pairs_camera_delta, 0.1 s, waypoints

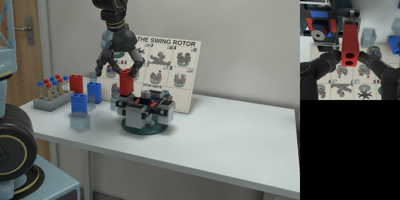R -84 -103 1162, 12 73 67, -92 -18 36, 26, tips 0 -27 175, 30 97 176, 0 23 178, -30 108 170. Base. Camera 514, 3 -93 -36

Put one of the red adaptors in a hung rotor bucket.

position x=-2 y=+2 z=+1 rotation rx=+0.2 ry=-0.9 rz=+0.7 grip=-14 thumb thumb_x=+0 thumb_y=+7 thumb_z=-2 index index_x=+0 index_y=+0 index_z=+0 middle middle_x=+0 middle_y=-11 middle_z=-3 ring ring_x=+0 ring_y=+0 ring_z=+0 | base forward=+0 left=+0 turn_left=+0.0
